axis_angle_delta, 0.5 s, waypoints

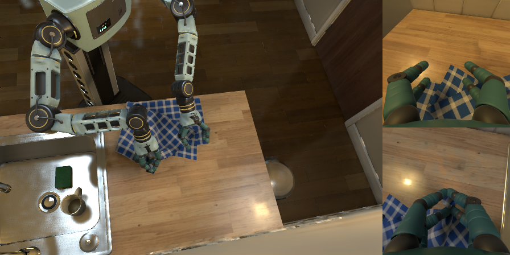R 578 -336 995, 48 -28 -83, -52 -86 0, 0, tips 19 -3 131, 19 6 133, -19 13 127, -19 0 123. L 659 -149 975, 67 -42 -61, -53 -85 0, 65, tips 19 41 131, 19 -40 131, -19 -41 131, -19 41 131. Camera 764 -554 2048, -13 38 -92, 82 56 11

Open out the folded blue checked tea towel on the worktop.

right position: -1.9 -2.6 1.3; rotation: -0.14 -0.18 0.97 5.9; thumb: 0.0 3.1 -2.3; index: 0.0 -4.6 -4.1; middle: 0.0 -2.5 -1.5; ring: 0.0 2.0 -1.5
left position: -1.5 -3.8 -1.5; rotation: -0.17 -0.20 -0.96 1.6; gripper: 6.6; thumb: 0.0 0.0 0.0; index: 0.0 0.0 0.0; middle: 0.0 0.0 0.0; ring: 0.0 0.0 0.0
